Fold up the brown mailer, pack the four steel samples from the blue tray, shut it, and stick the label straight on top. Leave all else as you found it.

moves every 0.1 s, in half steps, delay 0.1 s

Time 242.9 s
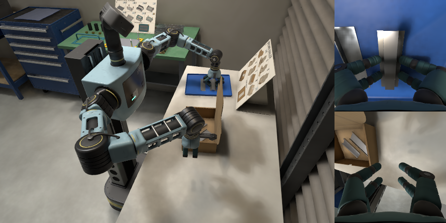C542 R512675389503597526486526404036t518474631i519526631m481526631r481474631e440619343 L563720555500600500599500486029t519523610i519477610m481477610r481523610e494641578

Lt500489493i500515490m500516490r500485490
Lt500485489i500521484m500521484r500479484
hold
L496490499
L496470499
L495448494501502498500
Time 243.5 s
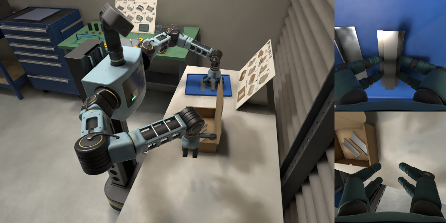C542 R512675389503597526486526404036t518474631i519526631m481526631r481474631e440619343 L563720555499600500599501486029t519522610i519477610m481477610r481522610e494641578

L492432487501506498500
L481420467500514500500
L468410442500524500500
L454406414499536502500
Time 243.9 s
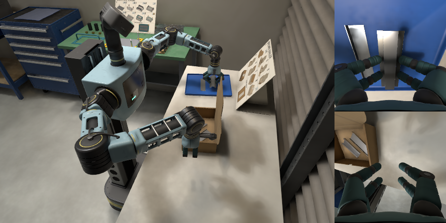C542 R512675389503597526487526404036t518474631i519526631m481526631r481474631e440619343 L561709552500600500598500482029t519522610i519477610m481477610r481522610e491638580

L442410391499546502500
L433428374499554502500
L426452361499562502500
L421474351499566502500
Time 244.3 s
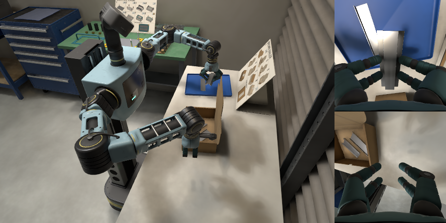C542 R512675389503597526486526404036t518474631i519526631m481526631r481474631e440619343 L553696535501600500591500458029t519522610i519477610m481477610r481522610e491637580

L419488344499570502500
L421496339499566502500e574518450
L429498333499556502500e591518430
L441498328497540501500e603520405
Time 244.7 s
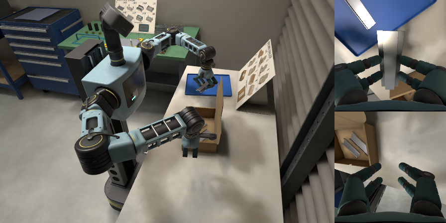C542 R512675389503597526486526404036t518474631i519526631m481526631r481474631e440619343 L542694513501600501572500430029t519522610i519477610m481477610r481522610e498639576

L454498326497524501500
L466498323
L474498322497502501500
L477498321498498499500
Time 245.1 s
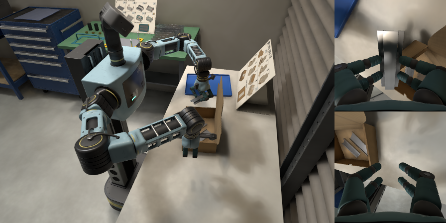C542 R512675389503597526487526404036t518474631i519526631m481526631r481474631e440619343 L534694482500600501558501419029t519522610i519477610m481477610r481522610e519644553

L477500321498496499500
L478500330498494499500
L481502347
L484512378498496499500
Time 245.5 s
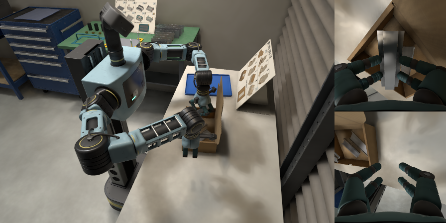C542 R512675389503597526487526404036t518474631i519526631m481526631r481474631e440619343 L531694454499600501560501420029t519522610i519477610m481477610r481522610e527646526

L488528410
L490554444
L494582471
L497594489
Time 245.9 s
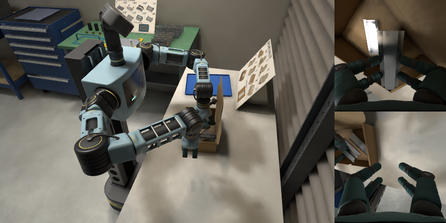C542 R512675389503597526487526404036t518474631i519526631m481526631r481474631e440619343 L529699439499600501561501421029t519522610i519477610m481477610r481522610e527649515

L497590497
L496574499
L497558501
L497542501
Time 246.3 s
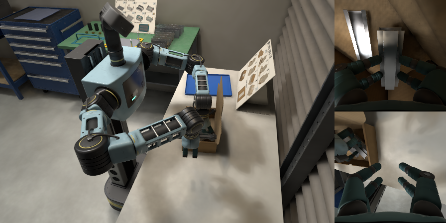C542 R512675389503597526487526404036t518474631i519526631m481526631r481474631e440619343 L529713438499600501561501421029t519522610i519477610m481477610r481522610e525655514

hold
hold
hold
hold
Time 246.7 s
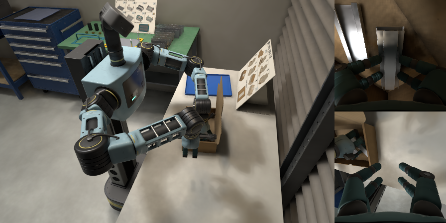C542 R512675389503597526487526404036t518474631i519526631m481526631r481474631e440619343 L529718438500600500561501421029t519522610i519477610m481477610r481522610e525656514

hold
hold
L501498504
L500500506
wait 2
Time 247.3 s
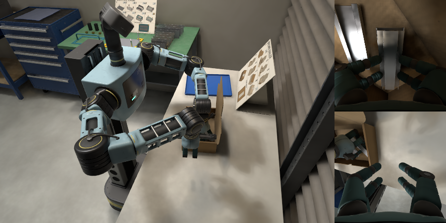C542 R512675389503597526487526404036t518474631i519526631m481526631r481474631e440619343 L529718438500600500561500421029t519522610i519477610m481477610r481522610e525656514

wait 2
Lt500492496i500512493m500512493r500489494
Lt500500499i500499500m500500501r500500501
Lt500502500i500498500m500498500r500502500
Lt500504501i500496501m500496501r500504501
Lt500508505i500492504m500492504r500508504
hold
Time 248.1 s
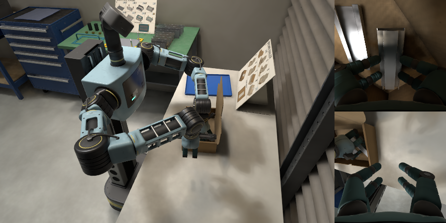C542 R512675389503597526487526404036t518474631i519526631m481526631r481474631e440619343 L529718438500600500561501421036t519526611i519474611m481474611r481526611e525656514

hold
Lm500498501
L499484502i500499501
L499456502
L499422502
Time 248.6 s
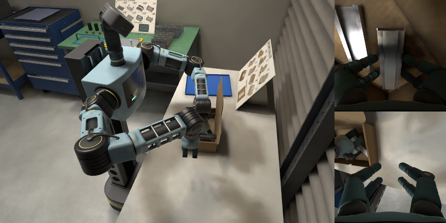C542 R512675389503597526487526404036t518474631i519526631m481526631r481474631e440619343 L529717438500600500561501421044t519530614i519470614m481470614r481530614e525656514

L497392503
L499388510
L500402525500500500500
L503432549
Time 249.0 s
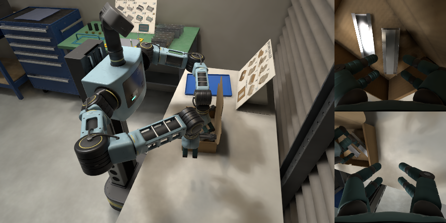C542 R512675389503596526487526404036t518474631i519526631m481526631r481474631e440619343 L529701439500600500561500421045t519530614i519470614m481470614r481530614e527648516

L506460582500502500500
L509480616
L514492649502504501500
L513496670502506501500
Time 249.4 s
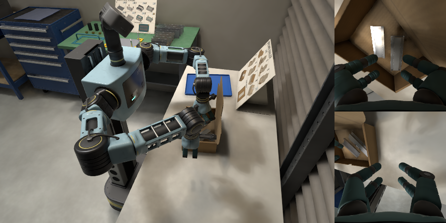C542 R512675389503596526487526404036t518474631i519526631m481526631r481474631e440619343 L530694452501600499560499420045t519530614i519470614m481470614r481530614e526646532

L514498681
L514500683501504503500
L516502683
L517502684503492503500
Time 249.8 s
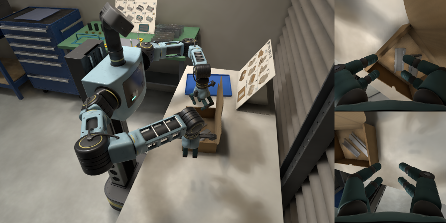C542 R512675389503596526487526404036t518474631i519526631m481526631r481474631e440619343 L533694480501600499558499419045t519530614i519470614m481470614r481530614e515644559

L522502683504476501500
L524502682502458501500
L529502681502440501500
L531504680502428501500
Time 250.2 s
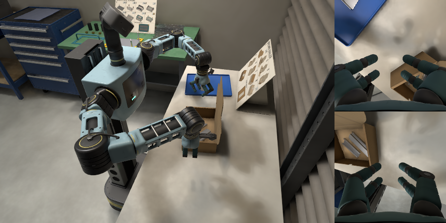C542 R512675389503596526487526404036t518474631i519526631m481526631r481474631e440619343 L537694509500600499569499428045t519530614i519470614m481470614r481530614e496638578

L534506678502422501500
L534518672502422501500
L531534661502428501500
L526546638503438499500e462494515
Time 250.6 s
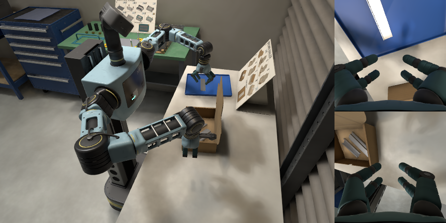C542 R512675389503597526487526404036t518474631i519526631m481526631r481474631e440619343 L542695534500600499591500458045t519530614i519470614m481470614r481530614e483634584

L520548609504452499500
L513538573503468499500
L506524542
L501510517
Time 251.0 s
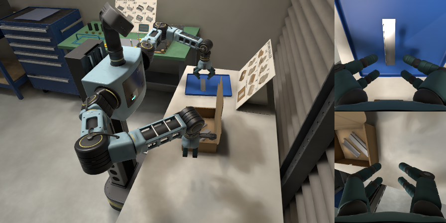C542 R512675389503597526486526404036t518474631i519526631m481526631r481474631e440619343 L547703555500600499599500488045t519530614i519470614m481470614r481530614e478633586

L499502504503498499500
hold
hold
hold
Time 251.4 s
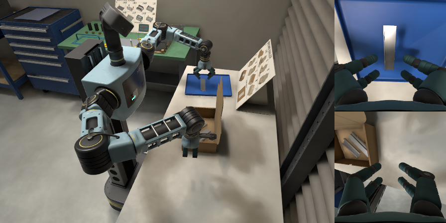C542 R512675389503597526487526404036t518474631i519526631m481526631r481474631e440619343 L547704556500600500599500489045t519530614i519470614m481470614r481530614e478633586

hold
hold
hold
L497498497
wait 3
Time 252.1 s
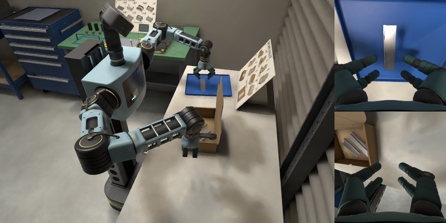C542 R512675389503597526487526404036t518474631i519526631m481526631r481474631e440619343 L547704556500600500599500489045t519530614i519470614m481470614r481530614e478633586

L495526503t500497497i500504497m500503497r500497497
L494550506t500495499i500507498m500507498r500493498
L493568508t500497498i500503498m500503498r500498498
L496566507t500495498i500508497m500508497r500492497
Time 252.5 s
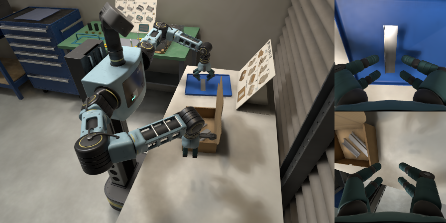C542 R512675389503597526487526404036t518474631i519526631m481526631r481474631e440619343 L546710557500600500599500490036t519526613i519474612m481474612r481526612e479634585

L495560503t500501500i500499500m500499500r500501500
L497550501t500496498i500506497m500506497r500493497
L496534499t500502500i500496500m500496500r500504500
L498518499i500497500
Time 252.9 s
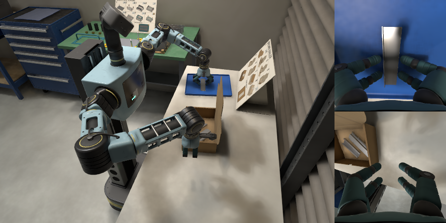C542 R512675389503597526486526404036t518474631i519526631m481526631r481474631e440619343 L546720557500600500599500489031t519524611i519477611m481477610r481522610e481635585

Lr500505501
Lm500498501
Lt500502501i500498501
Lt500502501i500498501m500499501r500501501
Lt500492499i500508499m500509499r500491499
Lt500495497i500508496m500508496r500492496
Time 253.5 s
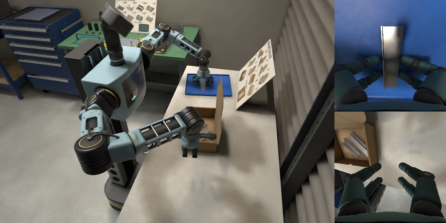C542 R512675389503597526487526404036t518474631i519526631m481526631r481474631e440619343 L546720557500600500599500489035t519526611i519474611m481474611r481526611e481635585

Lt500490494i500515491m500515491r500484491
Lt500486489i500521484m500521484r500479484
L498486499t500487491i500518487m500519487
L498466499i500515491m500516491
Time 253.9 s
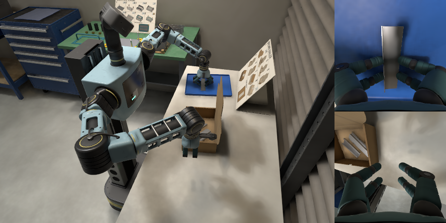C542 R512675389503597526487526404036t518474631i519526631m481526631r481474631e440619343 L546720557500600500599500489021t519521609i519484605m481484605r481520609e481635585

L498446493500502500500t500485489i500511496m500511496r500479483
L495432484500506500500t500485488i500507499m500507499
L490418459500516500500i500506500m500506500r500479482
L484404430500528500500t500486489i500505502m500505501r500480483
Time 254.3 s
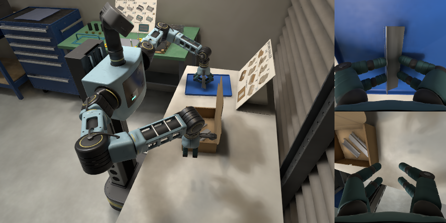C542 R512675389503597526486526404036t518474631i519526631m481526631r481474631e440619343 L546714556500600500599500488018t519522610i519487603m481487603r481521611e479634585

L479402401500542500500i500505501
L476412377499554502500
L471434359499564502500i500509496m500509495r500482483
L466460340499572502500t500488491m500511493r500483484
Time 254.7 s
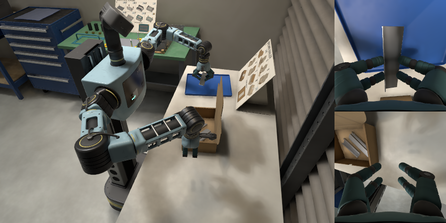C542 R512675389503597526486526404036t518474631i519526631m481526631r481474631e440619343 L543697540501600500594500465022t519520609i519482608m481482609r481520610e482634584

L464480329499576502500i500512494m500512493r500483485
L462492320499574502500m500513493e614536439
L465496319500564500500e622536419
L465498317498550499500e625532397
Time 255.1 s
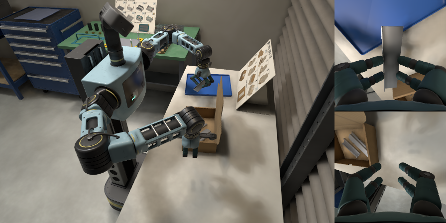C542 R512675389503597526487526404036t518474631i519526631m481526631r481474631e440619343 L538694513500600501572501431022t519520609i519482608m481482608r481520610e499639575

L467498318498532499500e620532379
L470498316498514499500e612524363
L472498323498502499500e597522352
L474500337498496499500
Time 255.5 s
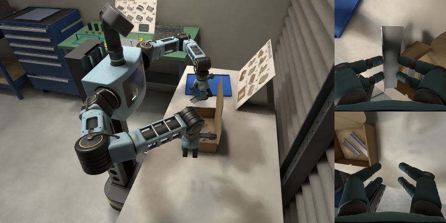C542 R512675389503597526487526404036t518474631i519526631m481526631r481474631e440619343 L533694483500600501559501419022t519520609i519482608m481482608r481520610e518644554

L478510365498494499500r500483484
L482526398498494499500
L488552433
L492580464
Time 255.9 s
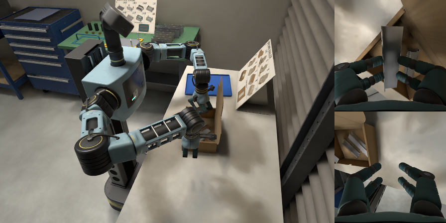C542 R512675389503597526487526404036t518474631i519526631m481526631r481474631e440619343 L529696462500600501561501421022t519520609i519482608m481482608r481520610e525647536

L496594486
L499592497
L499578502
L499564502
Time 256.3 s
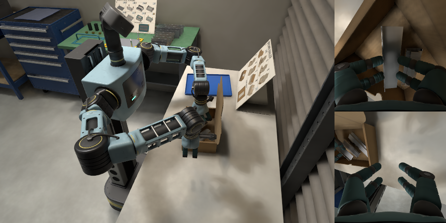C542 R512675389503597526487526404036t518474631i519526631m481526631r481474631e440619343 L529710458500600501561501421022t519520609i519482608m481482608r481520609e524653534

L497544501
L499526502r500482483
hold
hold
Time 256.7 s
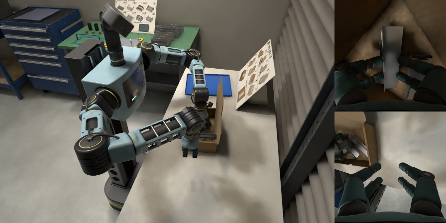C542 R512675389503597526486526404036t518474631i519526631m481526631r481474631e440619343 L529717458500600501561501421022t519520609i519482608m481482608r481520609e524655534

hold
L497498501
Lt500491494i500509496m500510495r500486488
Lt500497498i500503498m500503498r500495496
Lt500501500i500499500m500499500r500501500
Lt500503500i500497500m500497500r500503500
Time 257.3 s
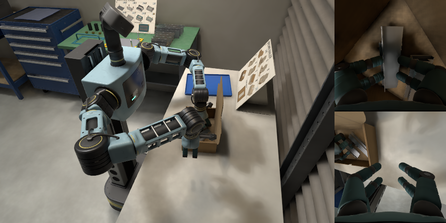C542 R512675389503597526487526404036t518474631i519526631m481526631r481474631e440619343 L529718458500600500561500421022t519520609i519482608m481482608r481520610e523656534

Lt500504500i500495500m500495500r500505500
Lt500505502i500493502m500492502r500507501
Lm500494502r500504501
hold
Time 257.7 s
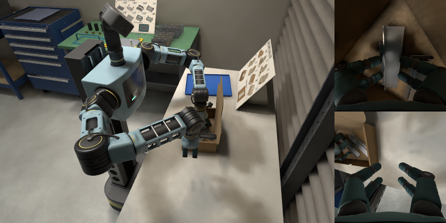C542 R512675389503597526487526404036t518474631i519526631m481526631r481474631e440619343 L529718458500600500561500421033t519525610i519476609m481476609r481526610e523655534

Lm500499501
hold
L499494502
L499470502
L499440502
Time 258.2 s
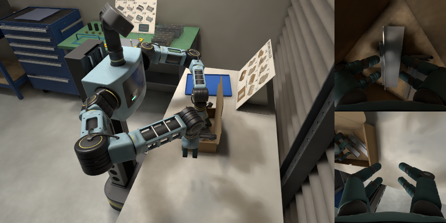C542 R512675389503597526487526404036t518474631i519526631m481526631r481474631e440619343 L529717458500600500561500421036t519526611i519474610m481474611r481526611e524655534

L499404502
L498384506500502500500
L500386521498508499500
L502400540494518500500
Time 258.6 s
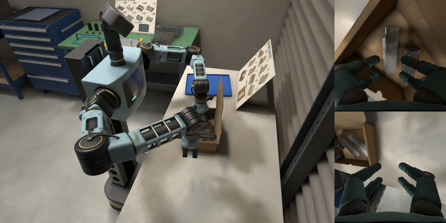C542 R512675389503597526487526404036t518474631i519526631m481526631r481474631e440619343 L529700459501600499560499420036t519526611i519474610m481474611r481526611e525649536

L506420575490534499500
L509432610484550497500
L512438642480564496500
L514438662477572495500
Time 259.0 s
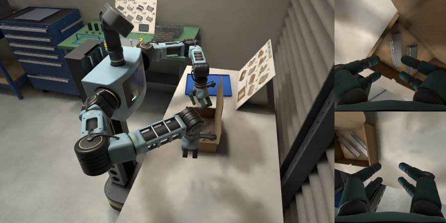C542 R512675389503596526487526404036t518474631i519526631m481526631r481474631e440619343 L531688474501600491540491409036t519526611i519474610m481474611r481526611e518643554

L513438670477576495500
L513438666477576493500
L510448640481566494500
L508460607485550495500
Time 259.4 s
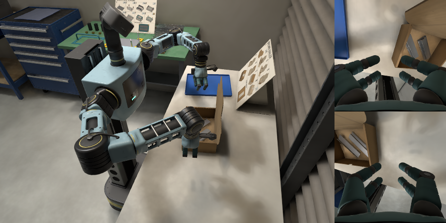C542 R512675389503597526487526404036t518474631i519526631m481526631r481474631e440619343 L533679497499598479504479402036t519526611i519474610m481474611r481526611e502638573

L505476564492530498500
L502488532
L500494513500506500500
L499498504
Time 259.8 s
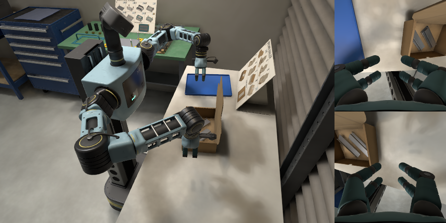C542 R512675389503597526486526404036t518474631i519526631m481526631r481474631e440619343 L534675508497597474487474404036t519526611i519474610m481474611r481526611e489634581

hold
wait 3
Lt500502502i500498502m500498502r500502502
Lt500510512i500489512m500490512r500510512
Lt500523518i500475519m500475519r500525519
